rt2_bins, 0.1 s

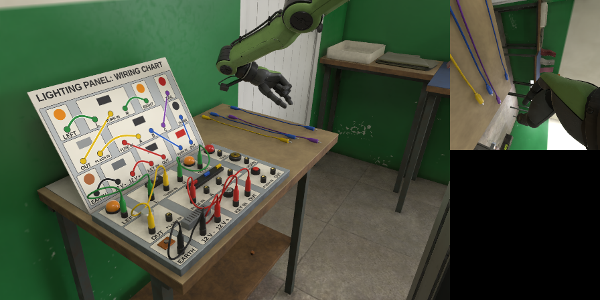R 201 -538 954, -56 58 -59, -71 -70 -2, 12, tips 15 28 125, 15 66 126, 7 44 74, -10 40 66. Camera 546 452 1332, -14 -87 -47, -99 15 1

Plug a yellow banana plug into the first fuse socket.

0 128 128 118 128 128 128 225 128 128 128 128 128 128 128 128 128 128 128 128
